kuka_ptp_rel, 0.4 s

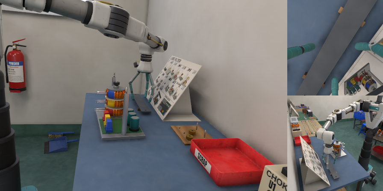R joints 81 5 -96 37 -90 78 -130, 683 6 40, 0 0 -100, 95 -30 0, 92, tips 0 -52 200, 46 26 200, -46 26 200. Torso joints 412. Base. Camera 97 -971 373, 50 82 -27, 86 -50 9

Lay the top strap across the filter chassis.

PTP_REL {A1 -1.36, A2 -0.71, A3 -0.20, A4 -1.93, A5 -0.24, A6 -1.22, A7 -1.10}
GRIP(92.5)
